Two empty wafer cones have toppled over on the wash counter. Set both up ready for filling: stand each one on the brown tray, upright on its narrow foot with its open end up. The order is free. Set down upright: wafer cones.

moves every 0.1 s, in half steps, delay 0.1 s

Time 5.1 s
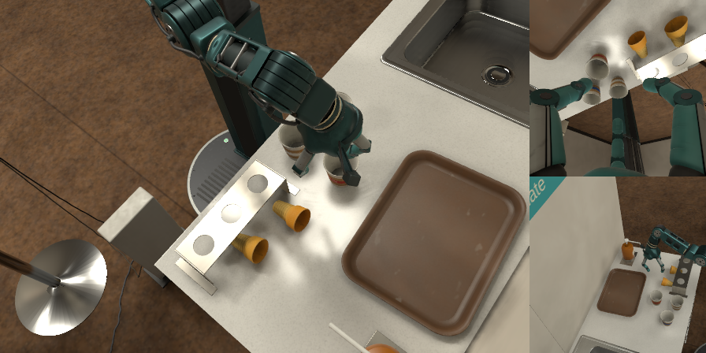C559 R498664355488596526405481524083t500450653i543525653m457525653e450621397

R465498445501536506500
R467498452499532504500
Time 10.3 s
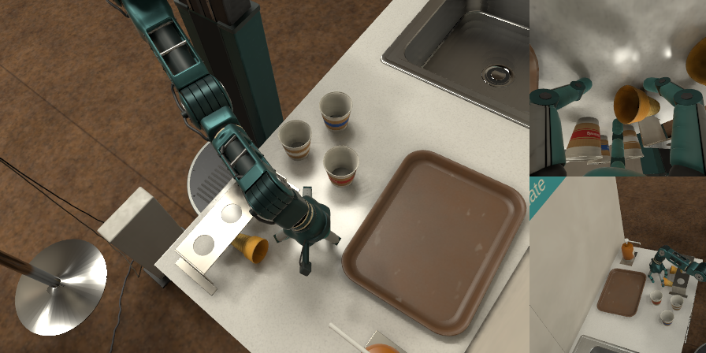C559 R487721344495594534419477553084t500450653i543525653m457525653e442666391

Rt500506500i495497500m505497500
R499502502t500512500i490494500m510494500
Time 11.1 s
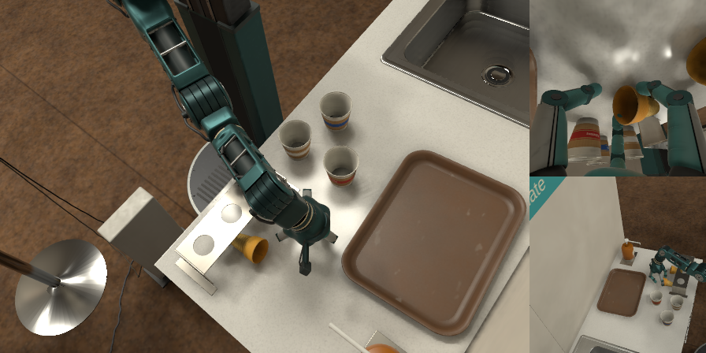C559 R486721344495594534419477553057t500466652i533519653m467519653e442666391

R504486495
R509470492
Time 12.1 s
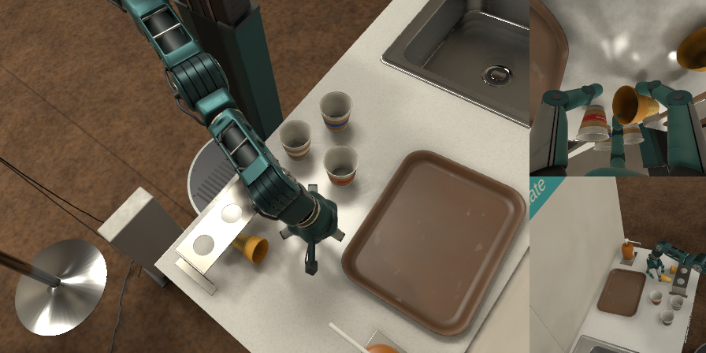C559 R490711341495594534419477553056t500467652i533519653m467519653e445647388

hold
hold
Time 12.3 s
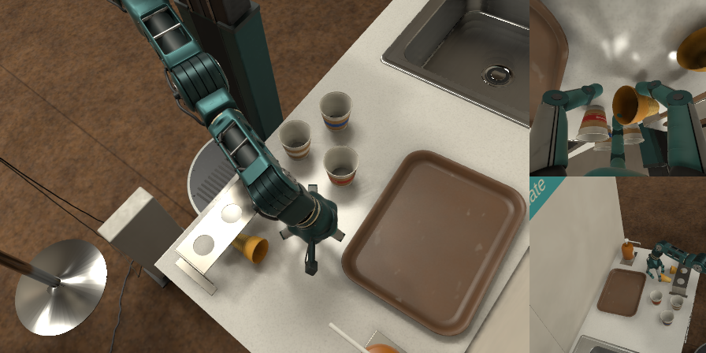C559 R490711342495594534419477553056t500467652i533519653m467519653e445647388

hold
hold
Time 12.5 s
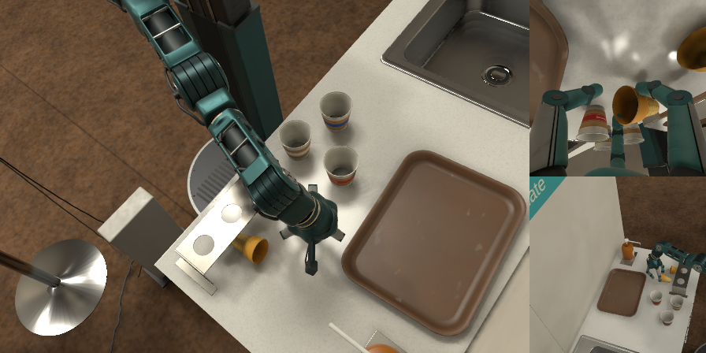C559 R490711342495594534419477553056t500467652i533519653m467519653e445647388

hold
hold
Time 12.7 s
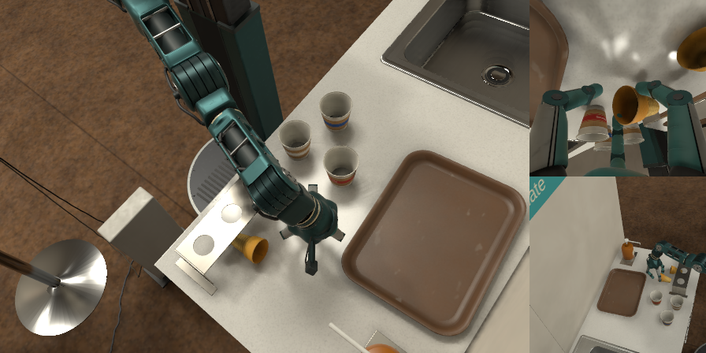C559 R490711342495594534419477553056t500467652i533519653m467519653e445647388

R515492497496498492500
R532484493493494484500
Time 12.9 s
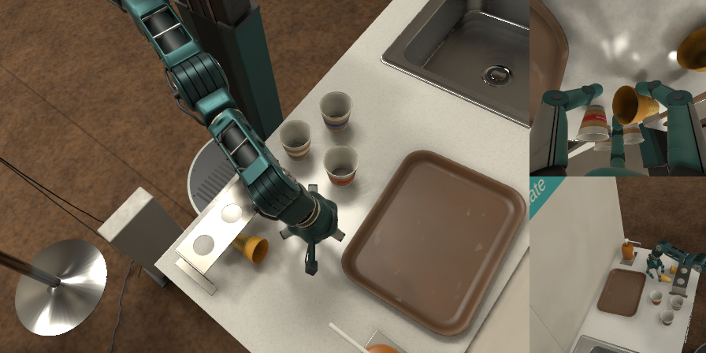C559 R491710341497594534418479553056t500467652i533519653m467519653e445648388

R546480492490492478500
R555478491489492473500
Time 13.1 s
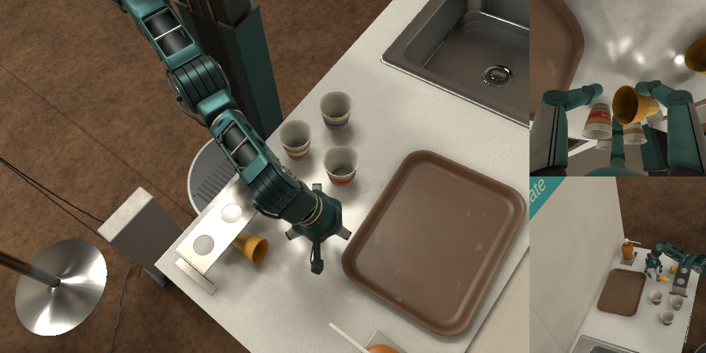C559 R494708340502595531416484552056t500467652i533519653m467519653e445649388

R562472492487490468500
R563470493486490467500
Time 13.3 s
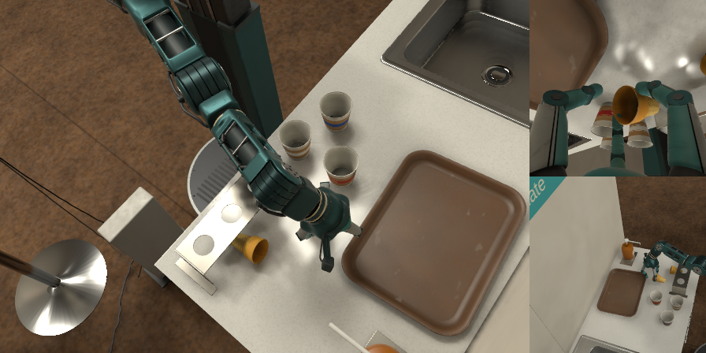C559 R501706339510596527413495550056t500467652i533519653m467519653e445651389

R563470493484490466500
R563470493484490466500
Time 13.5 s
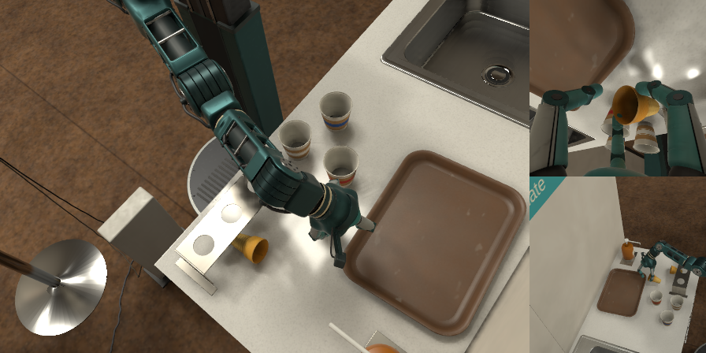C559 R508703338521595523412508546056t500467652i533519653m467519653e446653389

R561472496484490466500
R561474499484490466500
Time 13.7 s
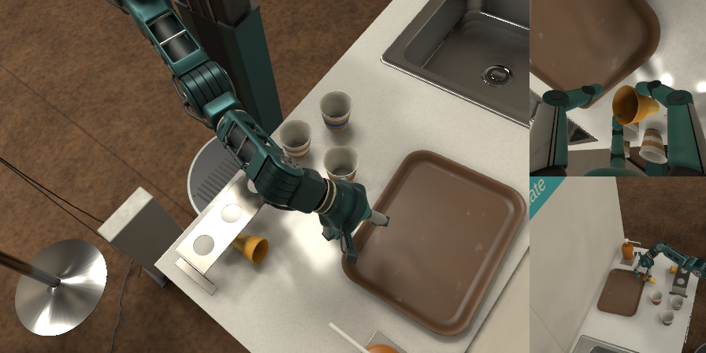C559 R516699338534593517412525541056t500467652i533519653m467519653e446656391

R560478500484492466500
R558478502483492465500
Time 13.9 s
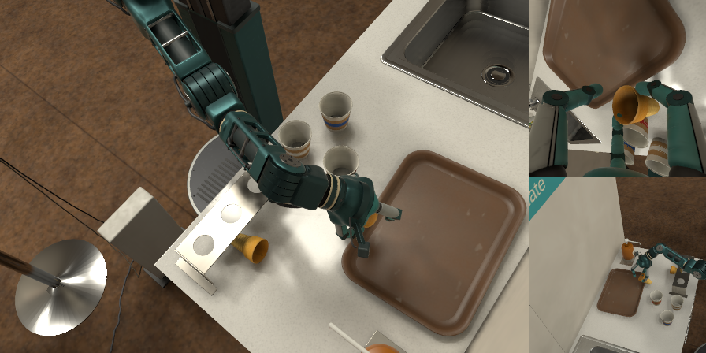C559 R521697338541590514414534537056t500467652i533519653m467519653e446658391

R556486505481492466500
R555492509481494466500
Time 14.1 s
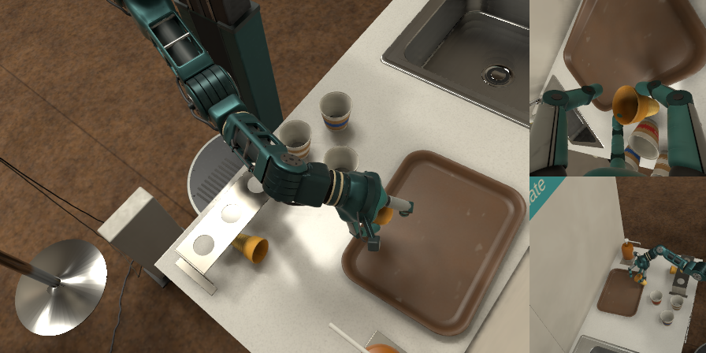C559 R527695338552585510418547532056t500467652i533519653m467519653e447660392

R554498514481496466500
R550502515481496466500
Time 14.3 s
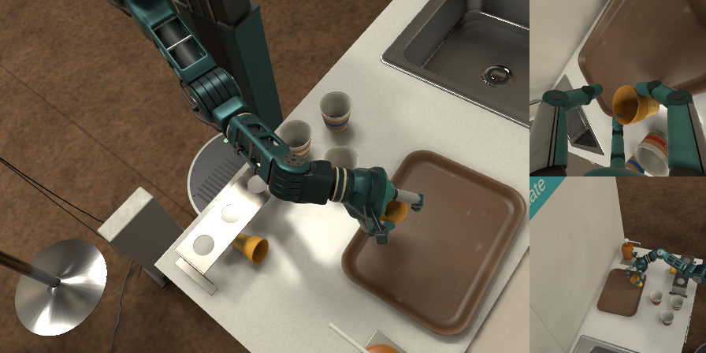C559 R534694339562579506423558527056t500467652i533519653m467519653e447664394

R546506517481498466500
R543506520483498467500
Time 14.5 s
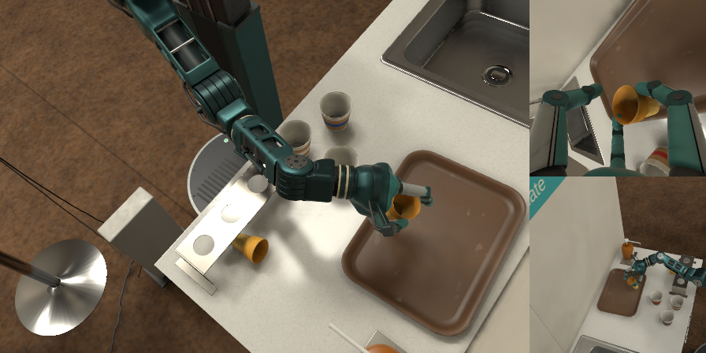C559 R539694340570571501430568521056t500467652i533519653m467519653e448669396

R539508522482500472500
R532506521484502476500
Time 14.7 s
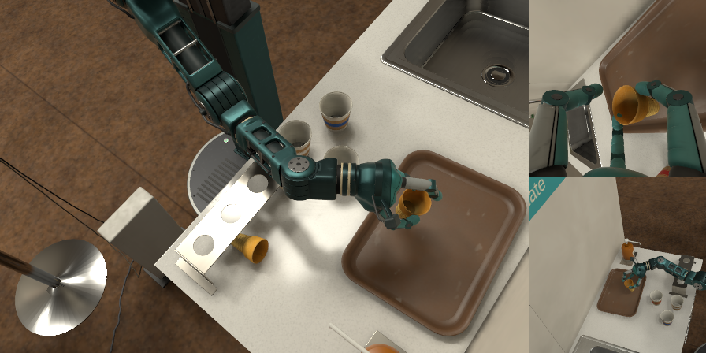C559 R544694342578563498438577517056t500467652i533519653m467519653e448674399

R526510522487502478500
R521508518490502481500
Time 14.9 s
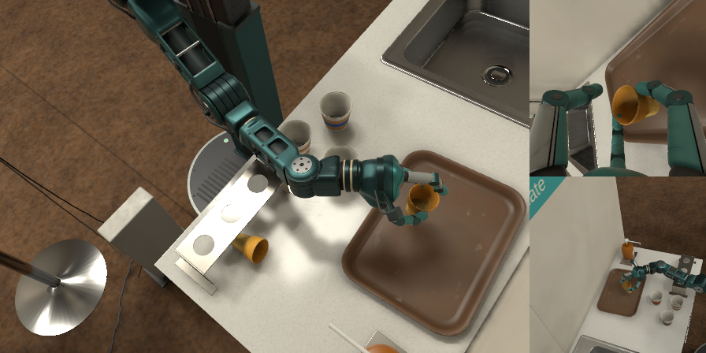C559 R547695344583556493445583512056t500467652i533519653m467519653e449678401

R518510515492500485500
R517512514492500488500
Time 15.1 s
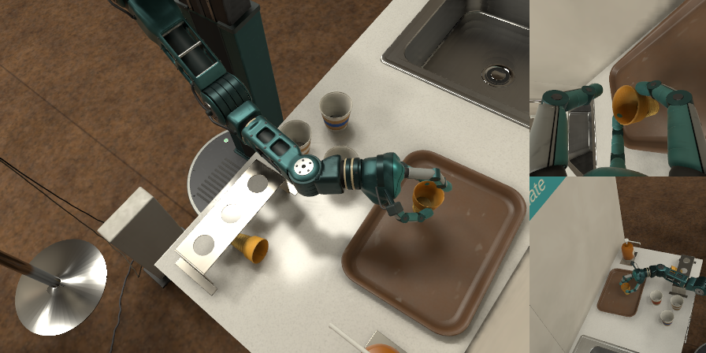C559 R549696346586551491450586510056t500467652i533519653m467519653e449680404

R509520511494500492500
R505526507497502495500
